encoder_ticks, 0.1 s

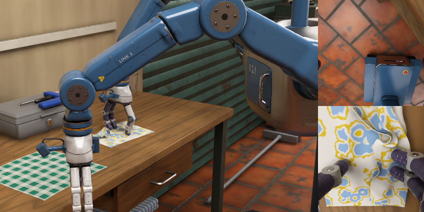R joints 143 29 110 -43 -35 71, 491 -347 18, 1 -2 -100, 61 -79 3, 52, tips 0 -37 146, 12 33 146, -12 32 147. L joints 125 0 66 0 -57 90, 660 226 70, 0 0 -100, 0 -100 0, 126, tips 0 75 145, 12 -74 147, -12 -74 147. Torso joints 616. Camera 717 1200 567, -21 -93 -29, -98 22 1
3670,2373,3297,1554,1653,2858,52,0,-37,146,12,33,146,-12,32,147,3467,2048,2800,2048,1394,3073,126,0,75,145,12,-74,147,-12,-74,147,616

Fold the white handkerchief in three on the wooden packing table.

3652,2384,3258,1560,1640,2832,48,0,-32,146,12,32,146,-12,32,147,3465,2047,2796,2047,1392,3073,126,0,75,145,12,-74,147,-12,-74,147,615
